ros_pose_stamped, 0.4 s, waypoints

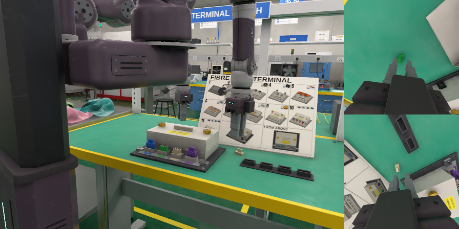R 437 -171 81, 0 1 -100, -100 9 0, 19. L 557 182 56, 0 0 -100, -54 -84 0, 26. Base. Camera -290 -544 308, 72 67 -21, 68 -73 2
right_pose: {position: {x: 0.4365, y: -0.1711, z: 0.0806}, orientation: {x: -0.673, y: 0.740, z: 0.004, w: 0.001}}
right_gripper: {position: 0.0189}
left_pose: {position: {x: 0.5572, y: 0.1821, z: 0.0564}, orientation: {x: 0.960, y: -0.279, z: -0.001, w: 0.000}}
left_gripper: {position: 0.0259}
base: {forward: 0.0000, left: 0.0000, turn_left: 0.000}

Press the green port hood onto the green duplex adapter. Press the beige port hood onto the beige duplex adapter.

right_pose: {position: {x: 0.4481, y: -0.1827, z: 0.0563}, orientation: {x: -0.672, y: 0.740, z: 0.000, w: 0.001}}
left_pose: {position: {x: 0.5564, y: 0.1828, z: 0.0566}, orientation: {x: 0.960, y: -0.279, z: -0.001, w: 0.001}}
